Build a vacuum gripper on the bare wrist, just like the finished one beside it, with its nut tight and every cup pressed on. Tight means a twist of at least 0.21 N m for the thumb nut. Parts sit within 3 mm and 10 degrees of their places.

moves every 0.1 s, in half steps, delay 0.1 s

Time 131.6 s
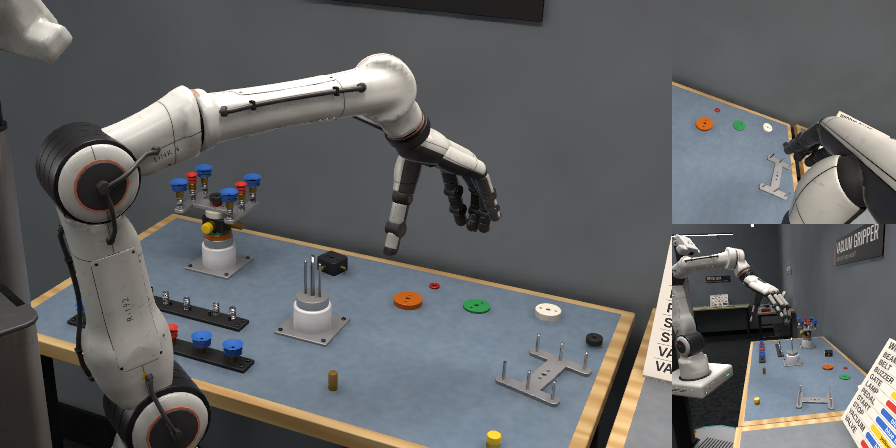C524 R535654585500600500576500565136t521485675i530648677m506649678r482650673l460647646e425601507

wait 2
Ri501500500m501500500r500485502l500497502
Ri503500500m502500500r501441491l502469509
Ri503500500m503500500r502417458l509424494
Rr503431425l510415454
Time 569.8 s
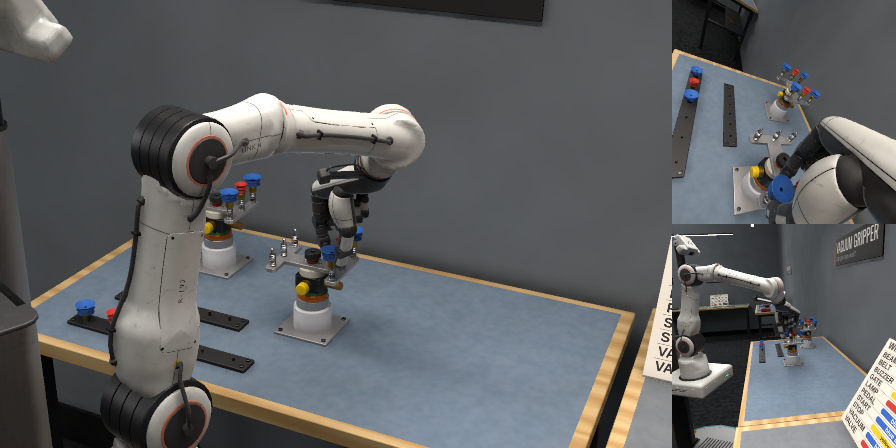C524 R498684626497600500453498588014t521542677i522590678m510564588r485561579l469559572e450601526

Rt500493500i500506500m500499503r500499502l500499502
Rt500490500i499510500m500499508
Rt500491500m499499508r501497508l500499506
Ri500506500m499500509r500499508l501498506
Rm499499508r500499508l500499507
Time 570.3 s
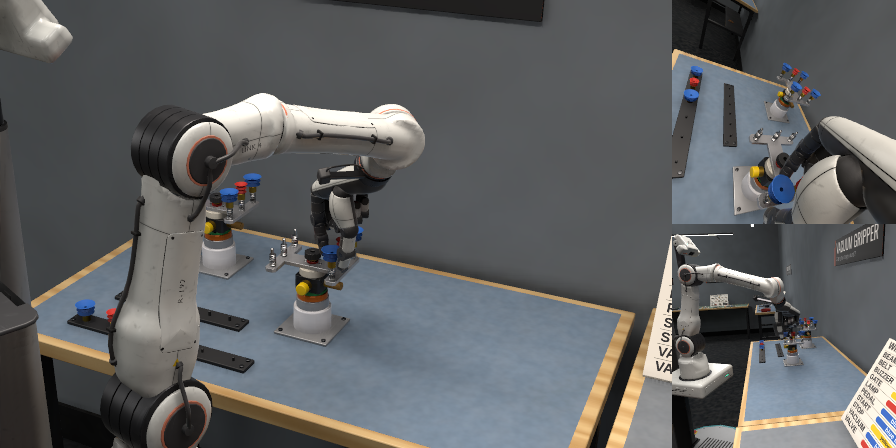C524 R498684626497600500453498588028t521532677i521600678m509563596r486558585l469558576e450601526

Rm500499507r500499507l501499506
Rm500500503l501499505
Rm500500502
hold
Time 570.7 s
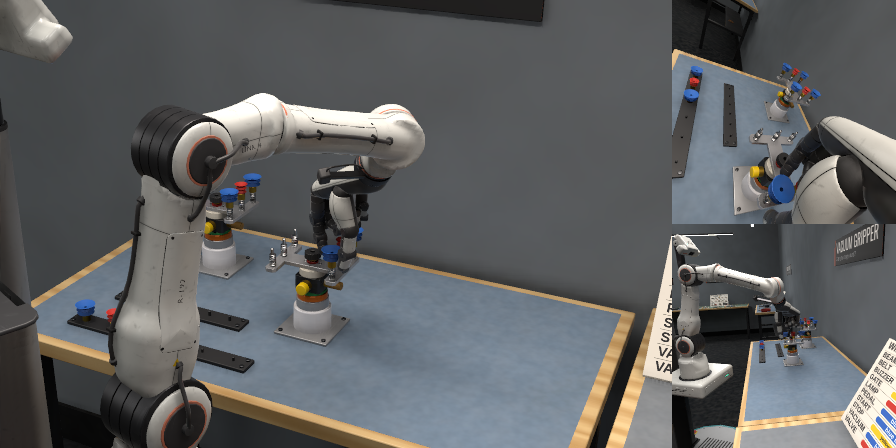C524 R498684626497600500453498588030t521531677i522602678m509562604r486557593l470556584e450601526

hold
Rt500506500i499496500
Rt500511500i499490500m500501501
Rt500511500i500489500
Rt500501500i500499500m500501500
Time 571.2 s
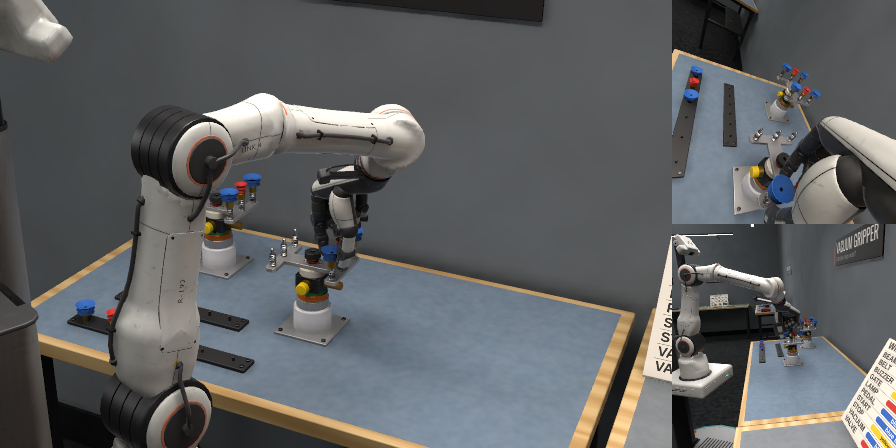C524 R498684626497600500453498588017t521540677i521594678m509562605r486557593l470556585e450601526

Rt500500499i501500500m500500498r500500498l500500498
Rt500502500i500499500m500500497
Rr500500497l500500498
Rm500500498
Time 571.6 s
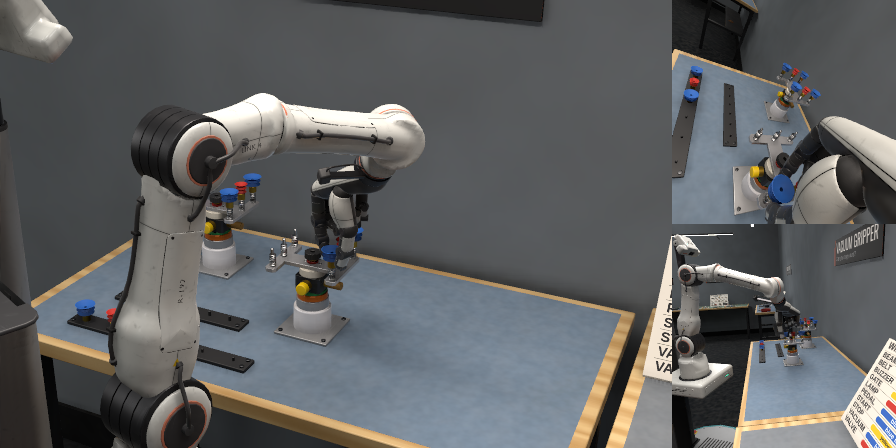C524 R498684626497600500453498588016t521541677i522593678m509562602r486557591l470556582e450601526

Ri500499500l500500499
Rt501503499
Ri500498499
Rt500503499
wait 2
R498496498
R498494498
R498492498i500499500
R500490500
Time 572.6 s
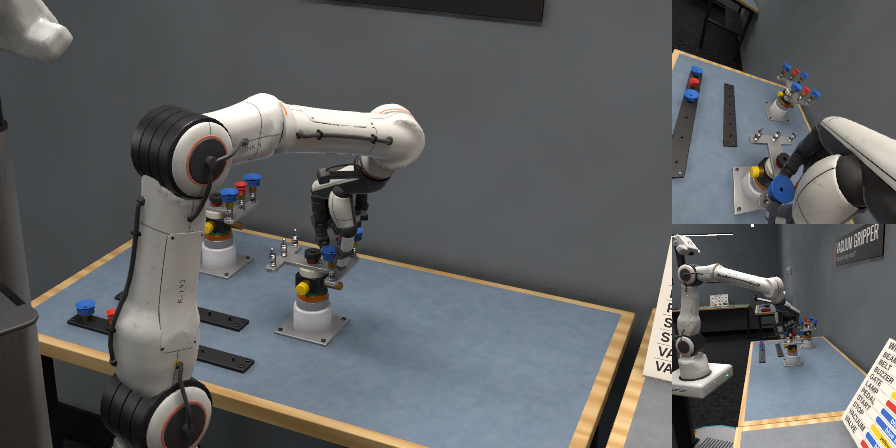C524 R498684626497600500453499588015t521541677i522592677m509562602r486557590l470556582e450601526

hold
R500496498
hold
hold
